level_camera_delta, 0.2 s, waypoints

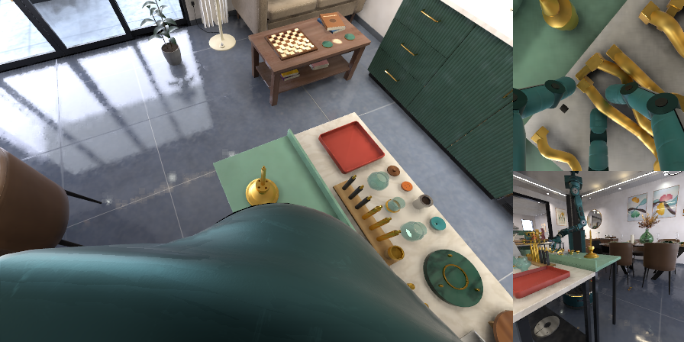R 297 889 -3, 31 95 2, -79 27 -55, 30, tips 0 -35 152, 15 9 152, -15 9 152. Base. Camera 1700, 0 89 46, 100 0 0

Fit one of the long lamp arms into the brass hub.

R500502500500500500499i500500500m500500500 B500500500
